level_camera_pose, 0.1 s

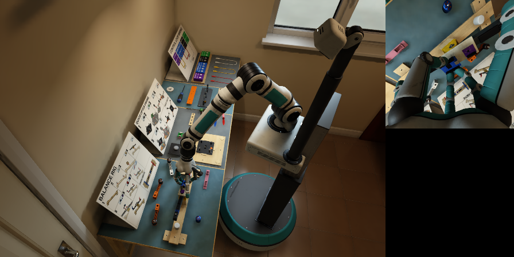R -32 1214 686, -9 94 -33, -98 -2 19, 23, tips 0 -19 145, 111 -36 130, 10 17 145, -10 17 145, -110 -36 130. Base. Camera 1378, 1 76 65, 100 -1 0
R492803421491594467402498519023t500500500i500500500m500500500r500500500l500500500 B500500500

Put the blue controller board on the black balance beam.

R492804421492594468402498519008t500525483i501500499m489480486r511480487l498499498
